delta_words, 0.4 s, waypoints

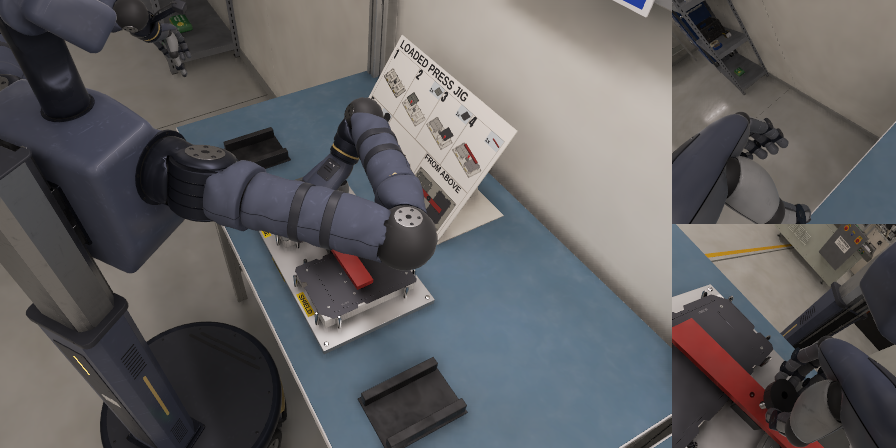R -26 787 714, 0 100 0, -77 0 -64, 29, tips 15 26 124, 22 70 126, 4 70 125, -13 63 122, -27 65 109. L -405 719 1206, 26 96 3, 12 0 -99, 68, tips 15 -5 125, 21 -87 125, 4 -88 125, -12 -89 122, -27 -89 109. Base. Camera 897, -1 75 66, 100 1 0

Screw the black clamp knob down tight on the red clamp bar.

R right 5 down 7 away 2 tipaway 0 close 15t503530489i499478493m501488496r500500500l500500500 L left 1 down 1 tipaway 0 close 1t501499500i500500500m500499500r500500500l499498499 B500500500
